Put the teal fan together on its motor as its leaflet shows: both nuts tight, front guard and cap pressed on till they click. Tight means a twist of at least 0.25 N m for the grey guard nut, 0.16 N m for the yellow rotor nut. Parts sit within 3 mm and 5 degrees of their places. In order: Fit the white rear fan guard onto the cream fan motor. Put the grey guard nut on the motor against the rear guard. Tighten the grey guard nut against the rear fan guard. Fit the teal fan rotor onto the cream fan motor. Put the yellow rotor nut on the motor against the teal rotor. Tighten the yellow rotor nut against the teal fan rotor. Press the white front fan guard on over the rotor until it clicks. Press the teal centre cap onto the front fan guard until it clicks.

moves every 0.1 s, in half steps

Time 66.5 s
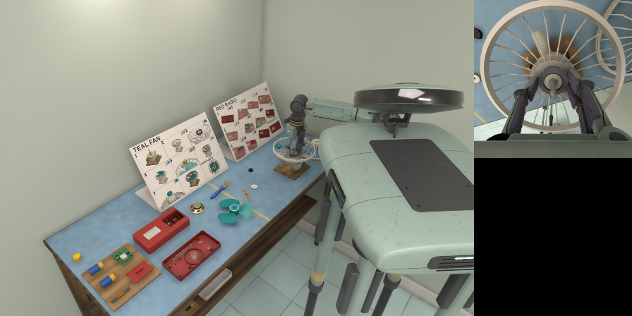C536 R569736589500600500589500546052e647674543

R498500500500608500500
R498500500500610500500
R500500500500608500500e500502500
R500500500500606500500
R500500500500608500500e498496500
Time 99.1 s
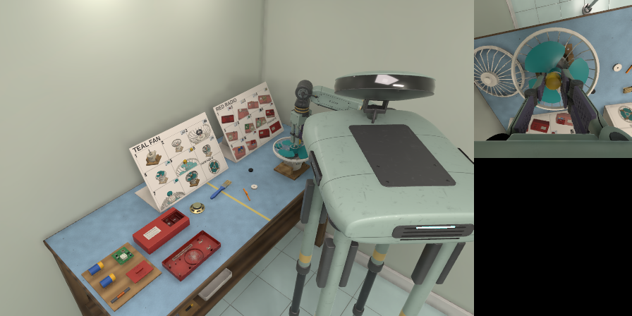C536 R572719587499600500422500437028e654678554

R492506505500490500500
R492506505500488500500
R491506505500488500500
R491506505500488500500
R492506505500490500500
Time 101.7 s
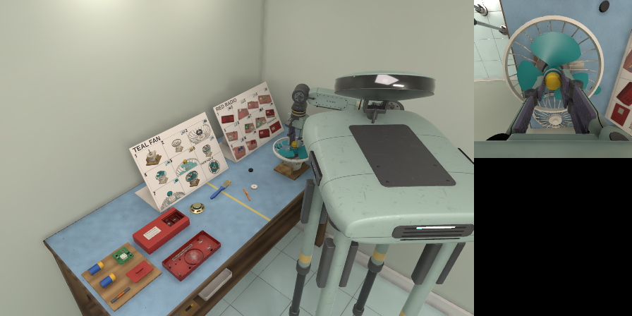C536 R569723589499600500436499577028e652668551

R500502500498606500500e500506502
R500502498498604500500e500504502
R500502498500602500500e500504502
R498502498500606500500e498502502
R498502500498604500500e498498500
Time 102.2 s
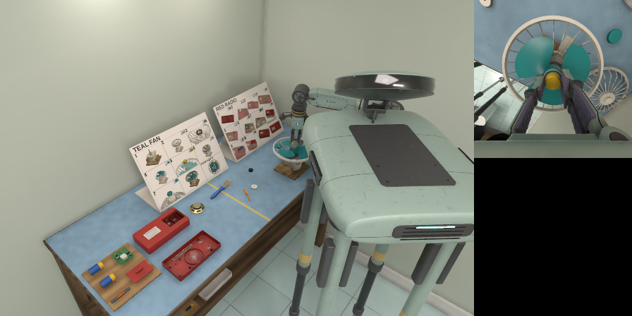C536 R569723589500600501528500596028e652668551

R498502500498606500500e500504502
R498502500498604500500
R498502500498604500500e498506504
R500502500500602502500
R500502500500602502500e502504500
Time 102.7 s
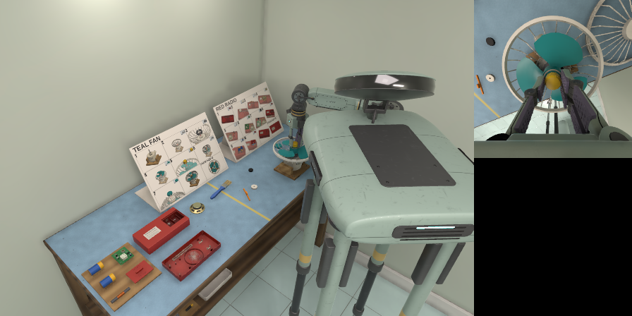C536 R569723589500600500596500530028e652667551

R498502500498604500500e500508504
R498502500498604500500e498500502
R498502500498606500500e500504502
R498502500500606500500e500496498
R498502500500604500500e500506502
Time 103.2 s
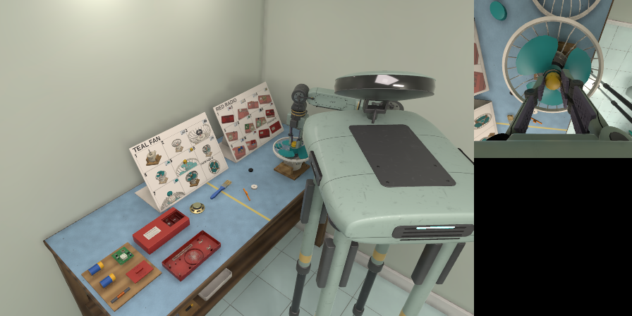C536 R569724589500600500578500437028e651667551

R500502500500606500500e502502500
R500502500498604502490
R500504500500598502500
R498502500500562500500
hold
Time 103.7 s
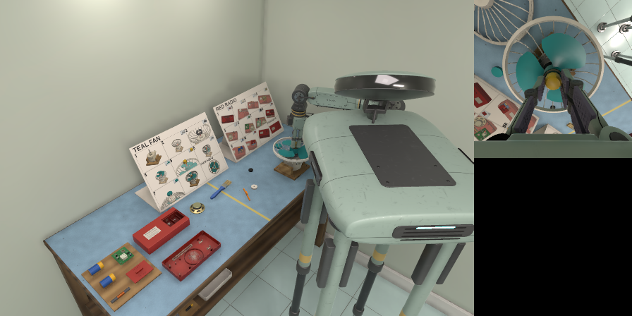C536 R569724589499600500505500400028e651663549

R498502500500504500500
hold
hold
hold
R500502500500454500515
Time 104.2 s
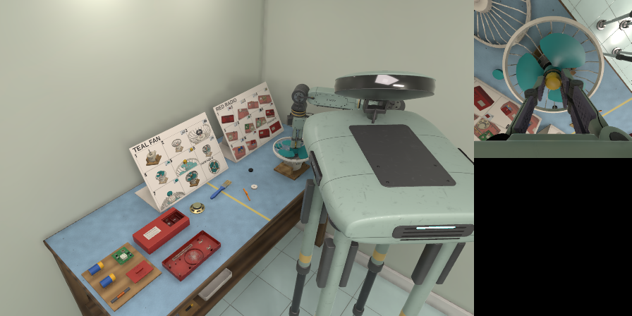C536 R569724589499600500506500400028e651662549

R500500498500410500510
R500500498500392500500e508546517
R498500500500392500500
R500500502500394500500
R500500500502392500500
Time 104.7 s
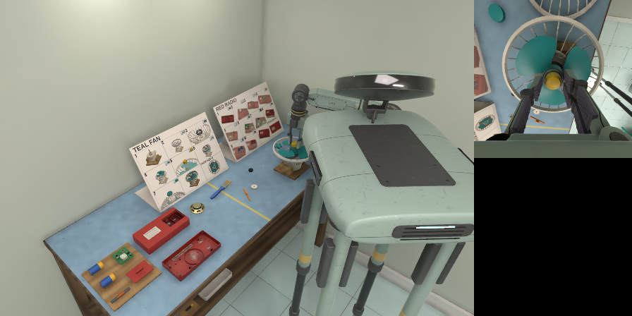C536 R569724589499600500587501451038e652673553

R500500500502394500500
R500500500500396500500
R500500500500394500500e498508504
R500500500502394500500
R500500500502394500500e500506502
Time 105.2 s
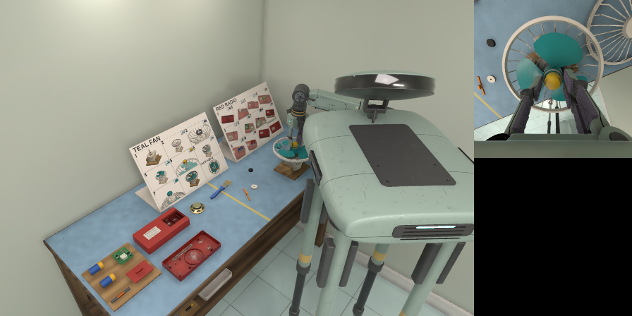C536 R569724589499600500589501545038e652678555

R500500500500394500500e500494498
R500500500500394500500
R500500500500394500500e498498500
R500500500500394500500e500494498
R500498500502392500500
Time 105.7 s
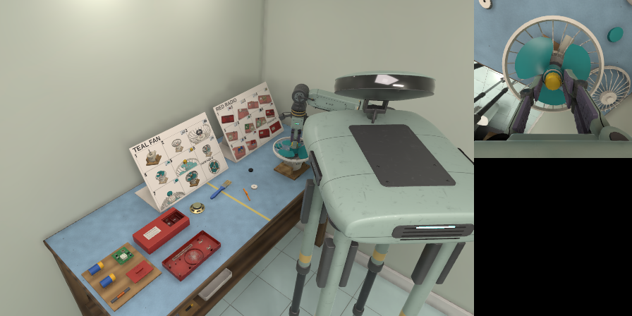C536 R569723589500600500510500600038e652678555

R500500500502394500500e502496498
R500502500500396500500e500492498
R500500500500394500500
R500500500500392500500e500502500
R500500500500394500500e502496498
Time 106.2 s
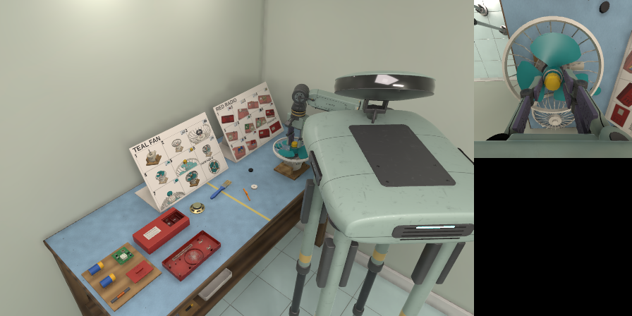C536 R569724589500600500422500562038e652678555

R500498500500394500500e502502500
R500500500500394500500e498496500
R500502500502394500500
R500500500502394500500e502496498
R500500500500394500500e500492498
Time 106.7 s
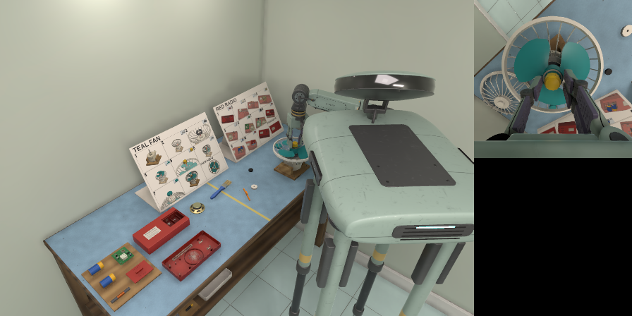C536 R569724589500600500405500468038e652678555

R500500500500392500500
R500500500500408500484
R500500500500482500500
R500500500500564500500
R500500500500600500500
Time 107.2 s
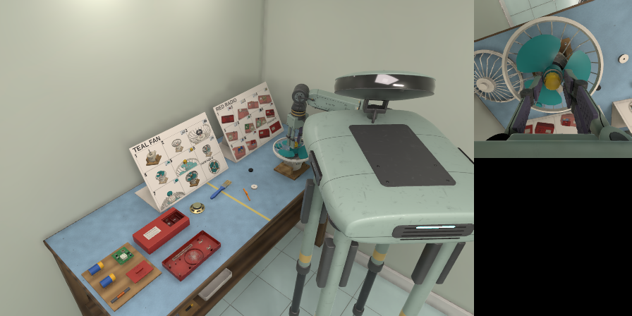C536 R569724589499600500411499455038e652679555

R500500500500606500500e500460486
R500500500500606500500
R500500498498608500500
R500500498498608502500
R500500498500608500500e499480492
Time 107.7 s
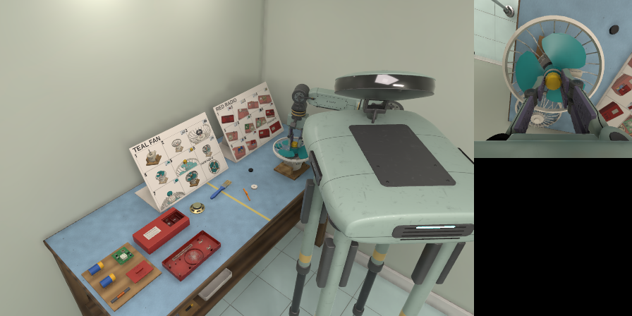C536 R569724589499600500414499551028e652669552

R498500500500606500492e500494498
R498500500498610500500e500494498
R500500500498606500500e500502500
R500500500500606500500e500502500
R500500500500608500500e500508504
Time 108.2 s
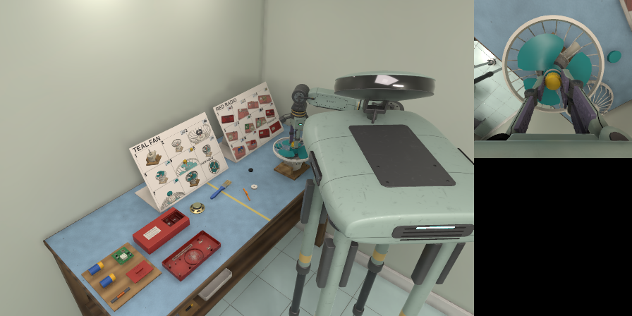C536 R569724589500600500498500600028e652668551

R498500500500608500500
R498500500500606500500e498502502
R500500500500608500500e500502500
R500500500498608500500e500502500
R500500500498608500500e500500500
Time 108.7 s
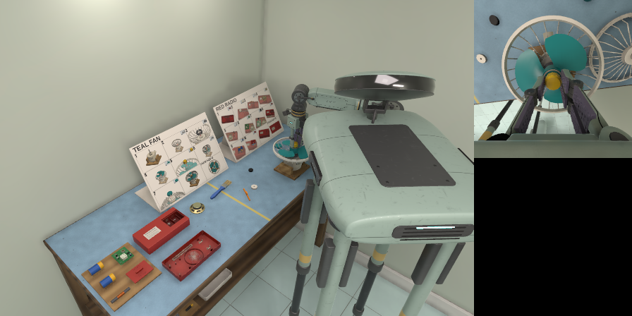C536 R569724589500600500583500556028e652668551

R500500500498610500500e502506502
R500500500500608500500e502504502
R500500500500610500500e502496498
R500500500500610500500e502502500
R500500500500608500500
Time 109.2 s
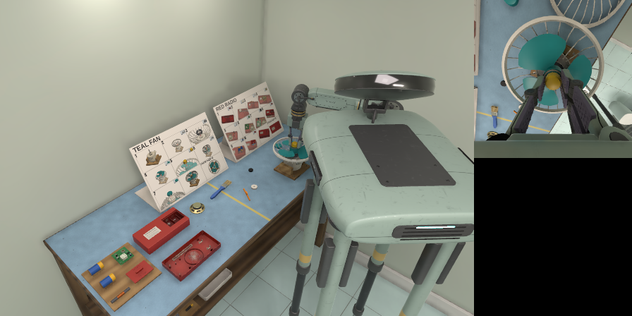C536 R569724589500600500591500458028e652668551

R500500500498606500500e502502500
R500500498500608500500e502502500
R500500498500608500500e502504500
R500500498498608500500e502502500
R500500498498602502500
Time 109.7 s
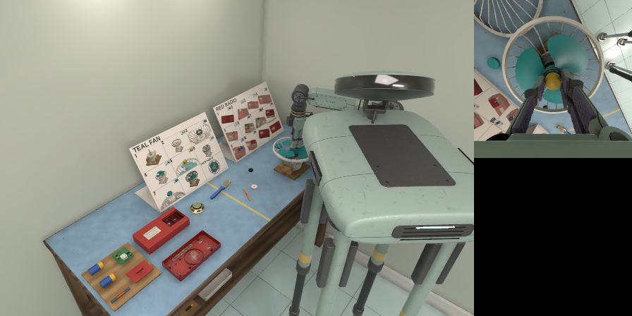C536 R569724589500600500514500401028e652668551

R500500498500562500500
R500500498500524500500
hold
hold
R500500498500454500514
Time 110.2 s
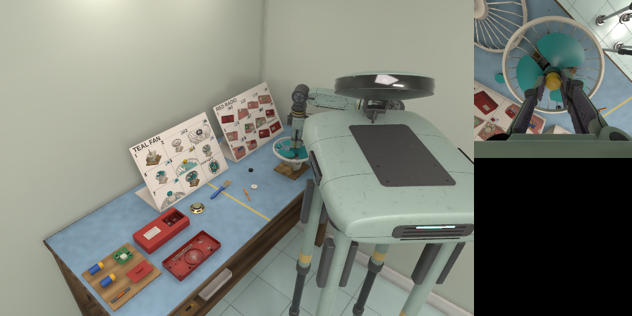C536 R569724589499600500495500400028e651665550

R500500498500408500510
R498500500500390500500e502548520
R498502502500392500500
R500502502500390500500
R502500500500392500500
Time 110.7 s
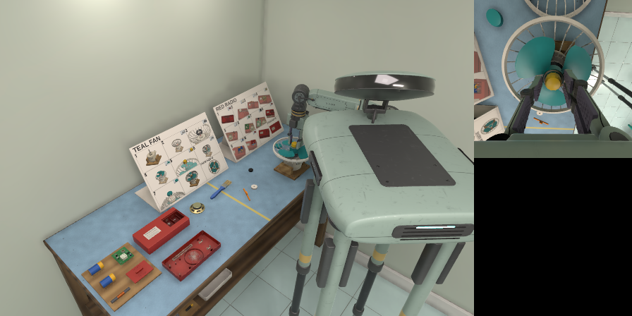C536 R569724589499600500583500445038e652675554

R500498500502394500500
R498500500502390500500e500506502
R498502500500392500500
R500500500500392500500e498504502
R500500500500394500500e502490496
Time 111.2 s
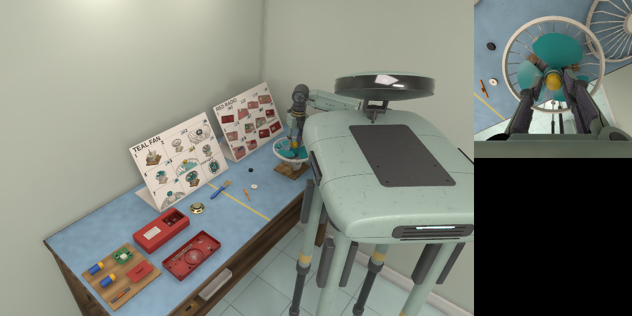C536 R569724589499600500595501532038e652679555

R502500500502392500500
R500498500502394500500e500500500
R500500500500390500500e500498500
R500500500500392500500
R500500500500392500500e502496498
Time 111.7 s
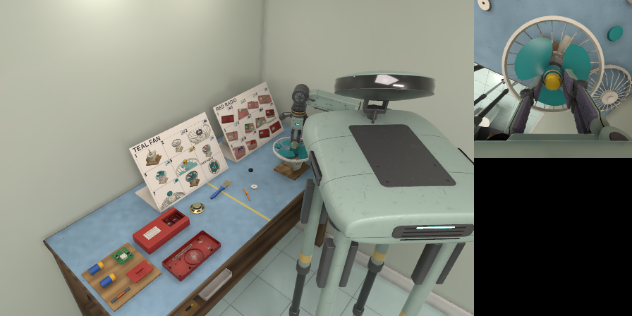C536 R569724589499600500513500599038e652679555

R500500500500394500500e504492496
R500500500502392500500e500500500
R500502500500390500500e498496500
R500500500500390500500
R500498500500392500500e500498500
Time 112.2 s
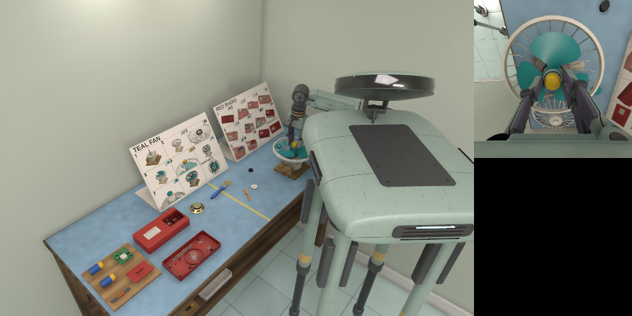C536 R569724589499600500429500570038e652679555

R500500500502394500500e500494498
R500500500502390500500
R500500500500392500500e500496498
R500500500500392500500e500492498
R500500500500392500500
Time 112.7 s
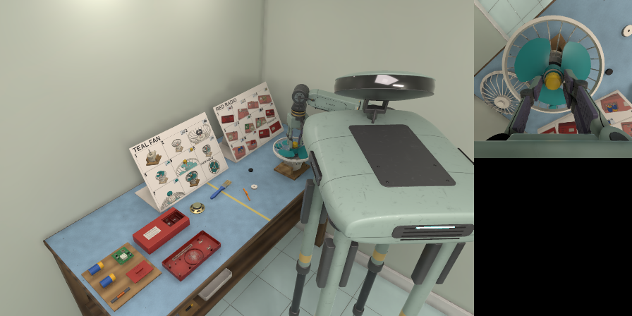C536 R569724589499600500405499467038e652678555

R500500500500390500500
R500502502502408500484
R500500500500480500500
R500500500500562500500
R500500500500600500500
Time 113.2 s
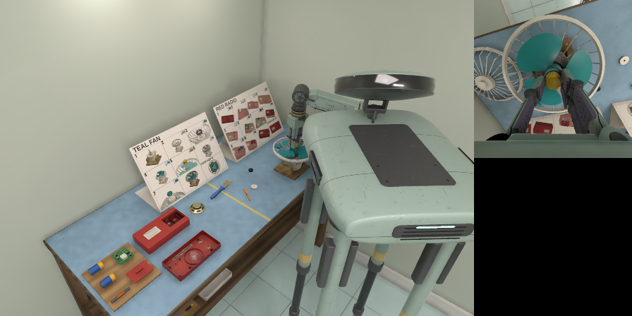C536 R569724589499600500412500453029e652681556

R500500498498608500500
R500500498498608500500
R498500498500608500491e500460486
R498500498500608500500
R498500498498608500500
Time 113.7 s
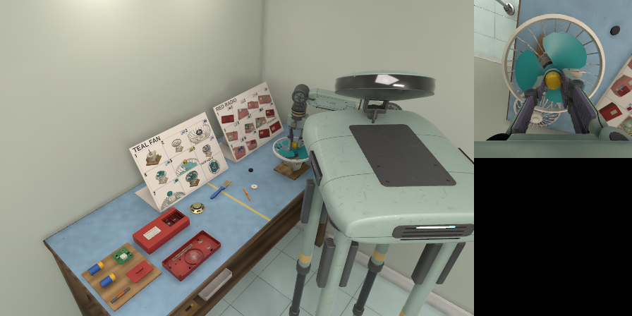C536 R570724589500600500413500549028e652672553

R498500498498608500500
R498500498500608500500e500492496
R496500498500606500500
R496500500500608502500e500506502
R496500500500606502500
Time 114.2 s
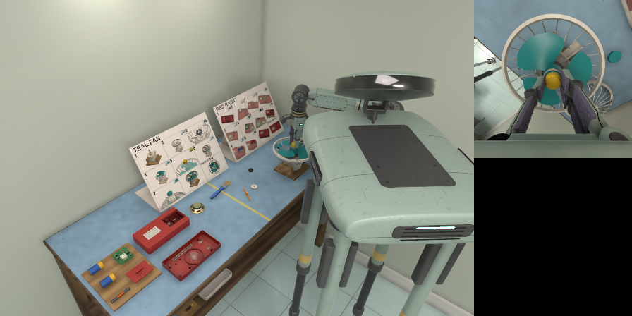C536 R570724589500600500496500600028e652668551

R496500500500606502500e500502502
R496500500500608502500e500508504
R498500502500610502500e500510504
R498500502500608500500e500504502
R498500502500606500500e500494498
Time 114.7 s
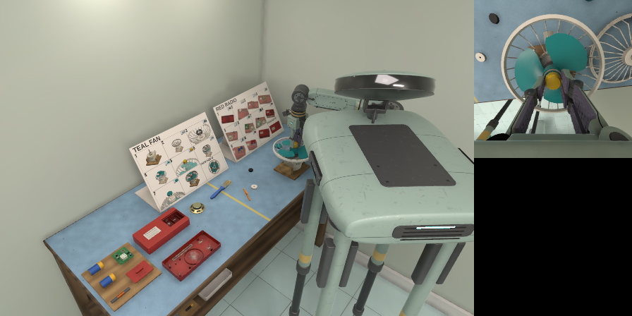C536 R570724589500600500576500565028e652668552

R498500502500610502500e500502500
R498500502500610502500
R498500502500608500500e502506502
R500500502500606500500e500504502
R500500502500608500500e498502502
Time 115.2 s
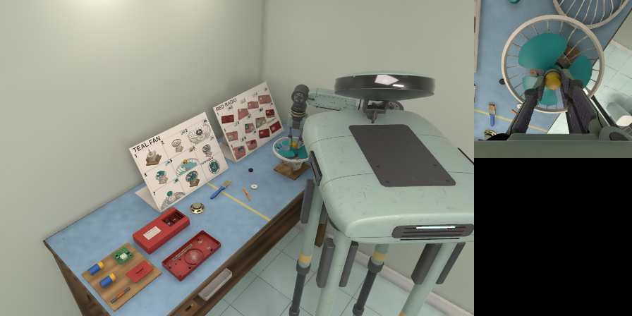C536 R569724589500600500592500460028e652668551

R500500502500610500500e500498500
R500500502500606500500e502506502
R500500502500608500500e502502500
R500500500500608500500
R502500500500600500500
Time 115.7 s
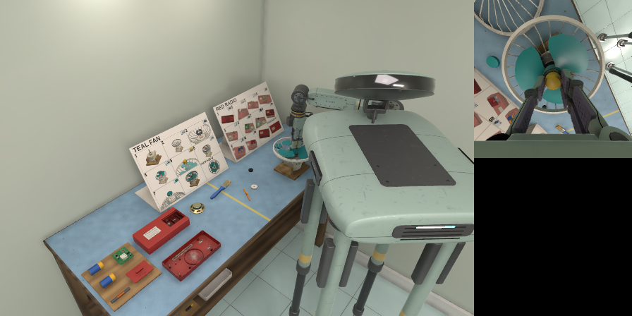C536 R569724589500600500515500401028e651667551

R502500500500562500500
R502500500498522500500
Re502506502
R500500500500500500500
hold
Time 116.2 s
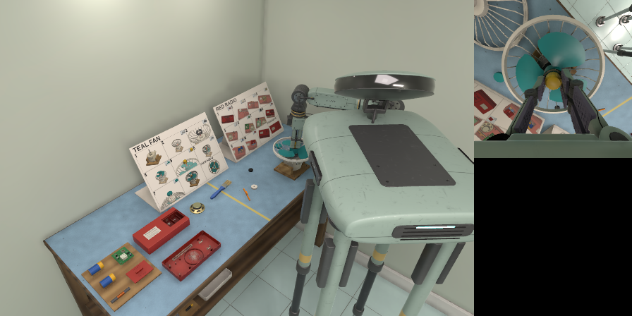C536 R569724589499600500497500400028e651664550

R500500500500492500515
R502500500500456500510
R502500498500416500500
R500500500500396500500
R500500500502392500500e504542516
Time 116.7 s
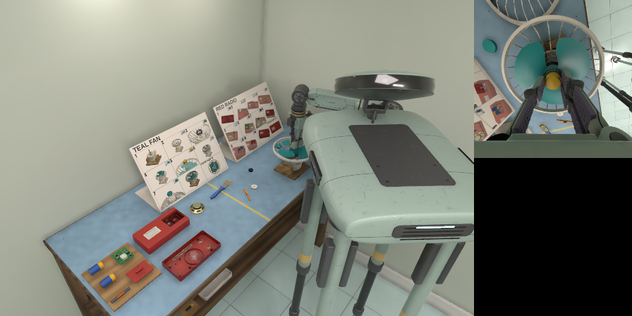C536 R569724589499600500556500417031e652669552

R500500500502392500500
R500500500500392500500
R500500500500392500500
R500500500502392500500
R500502498502392500500e502504500
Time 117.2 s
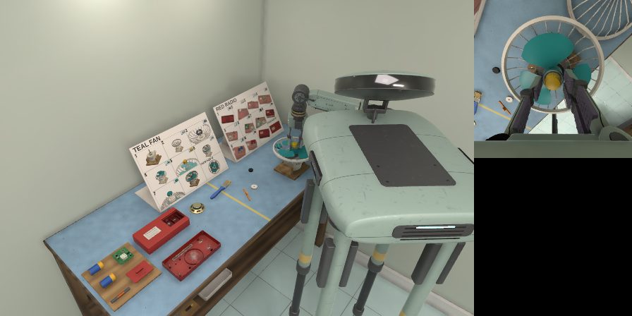C536 R569724589499600500600501503038e652679555

R498500500500394500500
R500498500500392500500e498496500
R500500500500392500500e500494498
R500500500502390500500
R500500500502392500500e500494498
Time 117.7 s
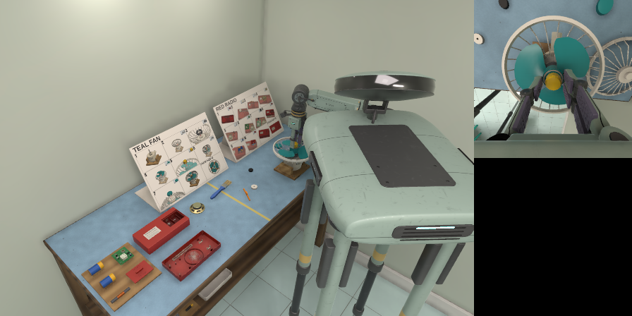C536 R569724589499600500558500581038e652679555

R500500502500394500500
R500500500500392500500
R500502500500392500500e500500500
R500502500500394500500e502490496
R500498500500394500500e500500500
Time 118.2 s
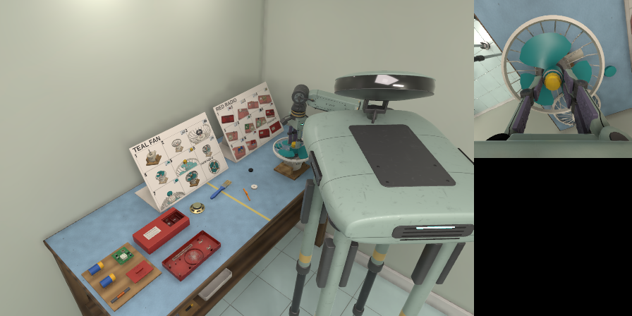C536 R569724589499600500455500589038e652679555

R500500500500392500500e502496498
R500500500502392500500
R500500498502392500500e502496498
R500500500500392500500e500492498
R502500502500392500500
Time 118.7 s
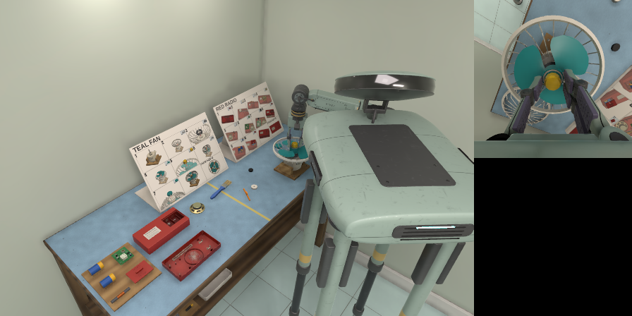C536 R569724589500600500400500509038e652678555

R500500500500392500500e502496498
R500500500500392500500e500492498
R500498500502392500500
R498500500500406500484
R500502500500480500500
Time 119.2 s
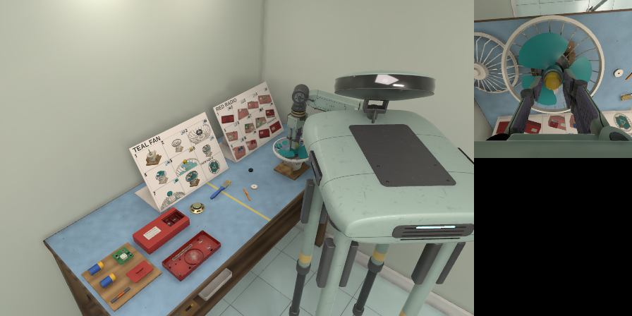C536 R569724589499600500429499430037e652681556

R500502500500562500500
R502500500500602500500
R500500498500608500500
R500498498498606500500
R500498498498608500491
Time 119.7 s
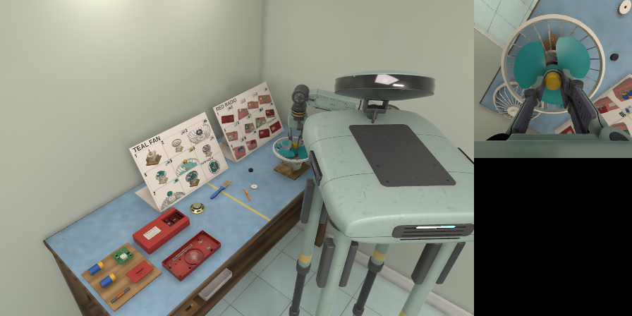C536 R569724589499600500401499513028e652674554

R500498498500608500500e498458484
R500498498500610500500
R500500498498608500500e500490496
R498500498498606500500
R498500498498606500500e500506502
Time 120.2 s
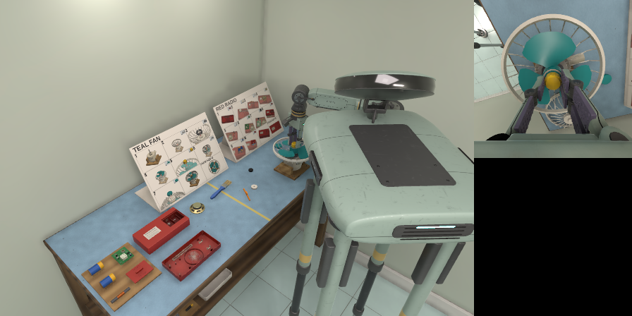C536 R570724589500600500459500591028e652667551

R498500500500608500500e500504502
R498500500500606500500e500504502
R498500500500606500500e500502502
R498500500498608500500e500494498
R498500500498606500500e498502502
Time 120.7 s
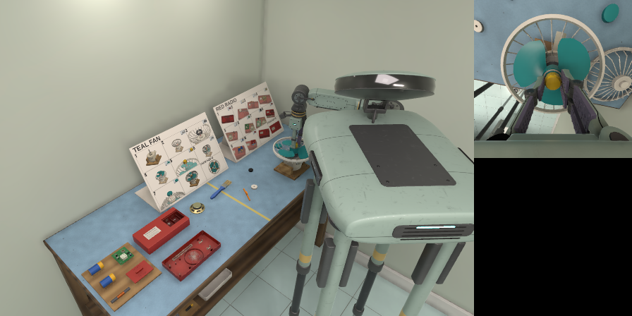C536 R570725589500600500555500583028e652667551

R498500502500606500500e500504502
R498500502500608502500e500506502
R498500502500608502500e500496498
R498500502500608500500e500506502
R498500502500608500500e500500500
